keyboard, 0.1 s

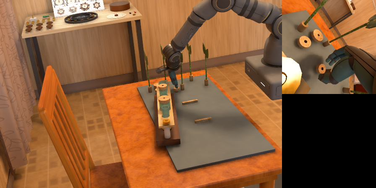R 75 791 1713, 18 98 -4, -11 6 99, 35, tips 13 16 104, 18 63 105, 3 64 105. Base. Camera 845, -5 43 90, 99 11 0

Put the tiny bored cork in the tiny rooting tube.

> f2
